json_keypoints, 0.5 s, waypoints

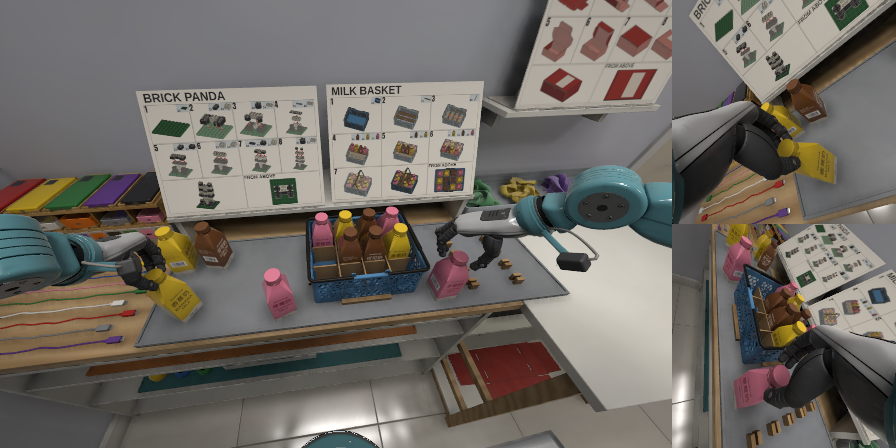R 408 -317 142, 0 0 -100, 74 67 0, 46, tips 15 16 125, 21 77 125, 4 77 125. L 467 287 143, 0 0 -100, -99 -14 0, 22, tips 16 -28 124, 21 -66 125, 3 -65 125. Camera 170 -14 514, 71 -13 -69, -18 -98 0
{"right": {"points": [407.7, -316.4, 261.9, 383.0, -338.8, 142.0, 432.2, -294.7, 141.9], "thumb": [14.9, 16.2, 124.5], "index": [21.0, 77.2, 125.4], "middle": [3.9, 77.3, 125.0]}, "left": {"points": [467.3, 287.4, 262.7, 446.3, 284.0, 142.7, 488.4, 290.0, 142.7], "thumb": [15.7, -28.1, 123.9], "index": [21.4, -66.4, 125.1], "middle": [3.2, -64.8, 125.1]}}

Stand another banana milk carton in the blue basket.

{"right": {"points": [407.3, -316.6, 262.1, 382.6, -339.0, 142.1, 431.9, -294.8, 142.0], "thumb": [15.1, 16.6, 124.5], "index": [20.9, 77.1, 125.3], "middle": [3.9, 76.6, 124.9]}, "left": {"points": [467.4, 287.2, 314.9, 453.8, 284.8, 194.9, 481.2, 288.6, 194.9], "thumb": [18.2, -55.8, 114.2], "index": [20.3, -48.4, 119.1], "middle": [4.5, -54.8, 121.1]}}
